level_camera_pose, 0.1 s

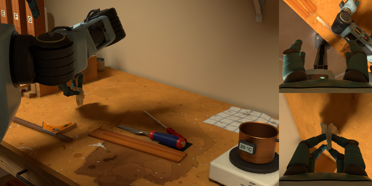R -222 534 1444, 39 77 52, -52 64 -56, 0, tips 18 -3 127, 19 13 128, -19 5 133, -19 -5 133. L -370 238 1277, 0 100 0, 100 0 5, 112, tips 19 66 131, 19 -66 131, -19 -66 131, -19 66 131. Camera 1496, 0 36 93, 100 -1 0
R445634611539577552448564444000t500500500i500500500m500500500r500500500 L408559569500600500600500505112t500500500i500500500m500500500r500500500

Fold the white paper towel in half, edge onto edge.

R441636610548562562461578451000t500501500i500498499m500479489r500521489
